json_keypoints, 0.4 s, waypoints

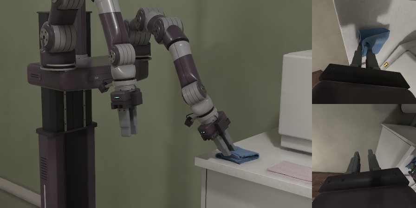R 469 -249 1045, 13 0 -99, -26 97 -3, 26. L 604 70 948, 33 42 -84, 7 88 47, 17. Camera 1507 -1272 1434, -66 72 -21, 74 68 1
{"right": {"points": [453.6, -249.6, 1164.1, 475.3, -271.7, 1045.8, 463.5, -226.9, 1044.4]}, "left": {"points": [564.5, 19.8, 1049.2, 605.6, 86.5, 956.5, 603.0, 54.0, 939.3]}}

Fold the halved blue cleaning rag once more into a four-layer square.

{"right": {"points": [453.8, -249.6, 1163.9, 475.5, -271.7, 1045.7, 463.7, -226.9, 1044.3]}, "left": {"points": [568.1, 34.1, 1089.9, 605.2, 94.2, 988.8, 600.4, 40.2, 971.0]}}
